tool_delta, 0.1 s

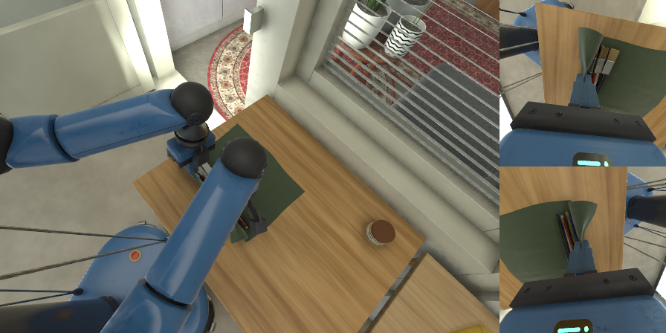R 3 581 164, -10 99 -9, -76 -14 -64, 2. L -92 583 273, -11 99 -9, 75 14 65, 2. Base. Camera 679, 9 90 43, 100 -9 0

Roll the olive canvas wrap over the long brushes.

R500496501499500500501 L500503500500500500502
